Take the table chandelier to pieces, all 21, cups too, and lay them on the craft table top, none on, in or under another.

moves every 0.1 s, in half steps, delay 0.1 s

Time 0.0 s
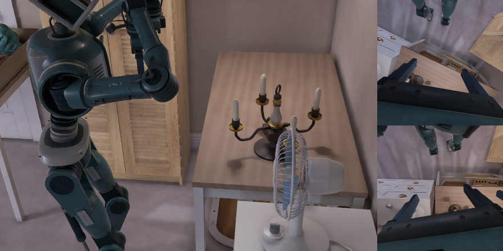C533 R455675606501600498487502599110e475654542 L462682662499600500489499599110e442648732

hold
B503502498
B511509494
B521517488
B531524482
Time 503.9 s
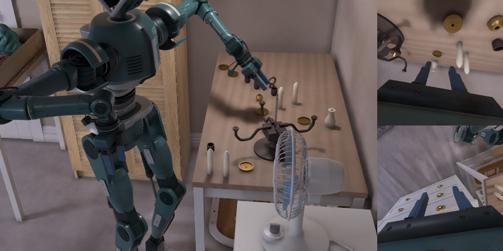C533 R441721537508600495530502595060e363670542 L574744700563575479534498594044e502674771

L510500462500508500500 B500500519
L509500464500508500500 B500500517
L508500469500506500500 B500500516
L507500473500506500500 B500500514
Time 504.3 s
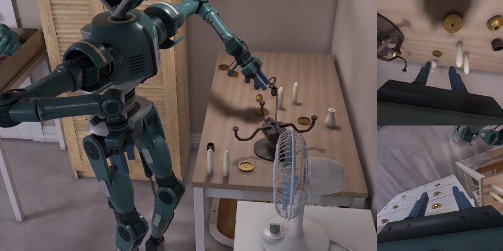C533 R447721538508600495525502597060e368670539 L574744700563575479534498594044e503674772

L506500476 B500500512
L507500479500504500500 B500500510
L506500484 B500500508
L503500489500502500500 B500500506
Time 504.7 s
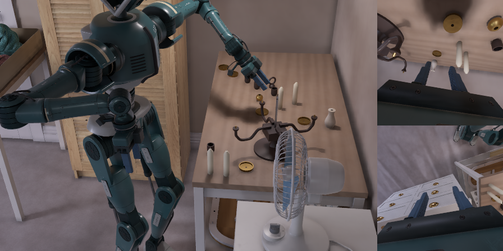C533 R452721538508600496521502598060e373670536 L574744700563575479534498594044e504674772

L500500494
hold
hold
hold
hold
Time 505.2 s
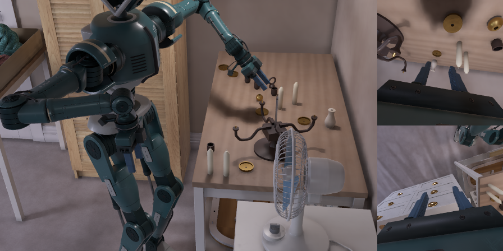C533 R453721539509600496520502598060e373670536 L574744700563575479534498594044e504674772

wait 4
L490500486499494496500
L478498473498486492500
L464496458496478486500
L455494450495474483496
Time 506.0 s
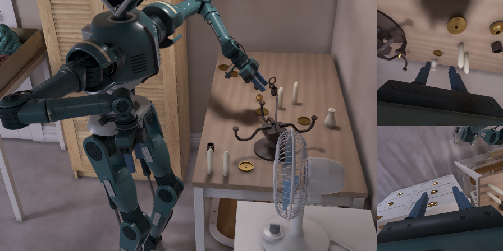C533 R453721539509600496520503598060e373670536 L570744695568571484525498597044e509674769

L455502442497472480500
L459512434497472480500
L466522430497474480500
L474526435499476482500
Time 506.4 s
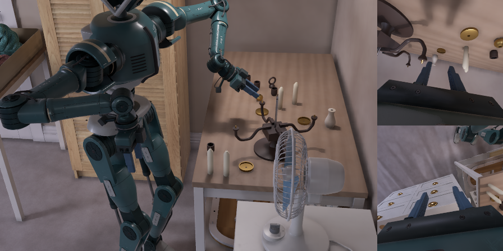C533 R453721539508600496520503598060e373670536 L561746682580560497505498600040e529679751

L479522448500482485500
L485514467499488490500
L491508484
hold
